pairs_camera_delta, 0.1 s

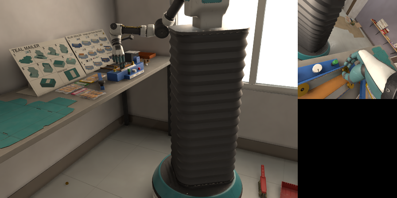R -177 -216 1612, 5 92 38, 19 36 -91, 19, tips 15 30 124, 23 65 124, 6 63 124, -10 40 66, -21 39 59. Base. Camera 1277, -5 -92 -38

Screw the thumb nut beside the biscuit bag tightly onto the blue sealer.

position x=+0 y=+0 z=-1 rotation rx=-0.1 ry=+0.1 rz=-0.1 grip=-18 thumb thumb_x=+1 thumb_y=+17 thumb_z=-5 index index_x=-1 index_y=-8 index_z=-1 middle middle_x=+0 middle_y=-7 middle_z=-2 ring ring_x=+0 ring_y=+0 ring_z=-3 little little_x=+0 little_y=+0 little_z=-3 | base forward=+0 left=+0 turn_left=+0.0
